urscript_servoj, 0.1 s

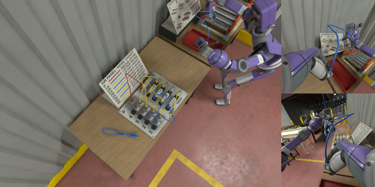R joints 121 42 -47 88 126 -89 24, 450 -82 1191, -55 44 -71, 62 79 0, 1, tips 16 36 124, 17 60 125, 7 45 63, -10 43 56. L joints 136 36 -69 49 134 -101 -5, 542 161 1193, -53 -42 -74, -61 79 0, 3, tips 15 -34 124, 17 -58 125, 7 -46 63, -11 -43 56. Torso joints 350. Base. Camera 950 1138 2370, 4 -43 -90, -100 -4 -2
servoj([2.1049, 0.7262, -0.8183, 1.5296, 2.2002, -1.5615, 0.4120]) # right
rq_move(252) # right
set_thumb([0.016, 0.036, 0.124]) # right
set_index([0.017, 0.060, 0.125]) # right
set_middle([0.007, 0.045, 0.063]) # right
set_ring([-0.010, 0.043, 0.056]) # right
servoj([2.3779, 0.6355, -1.2109, 0.8549, 2.3392, -1.7625, -0.0866]) # left
rq_move(247) # left
set_thumb([0.015, -0.034, 0.124]) # left
set_index([0.017, -0.058, 0.125]) # left
set_middle([0.007, -0.046, 0.063]) # left
set_ring([-0.011, -0.043, 0.056]) # left
set_torso([0.350])
set_base([0.000, 0.000, 0.0000])

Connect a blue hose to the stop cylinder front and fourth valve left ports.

servoj([2.1057, 0.7252, -0.8187, 1.5306, 2.1997, -1.5607, 0.4134]) # right
rq_move(255) # right
set_thumb([0.018, 0.060, 0.114]) # right
set_index([0.021, 0.035, 0.114]) # right
servoj([2.3774, 0.6375, -1.2101, 0.8560, 2.3403, -1.7629, -0.0872]) # left
rq_move(255) # left
set_thumb([0.017, -0.049, 0.119]) # left
set_index([0.018, -0.045, 0.120]) # left
set_base([0.004, 0.011, -0.0051])
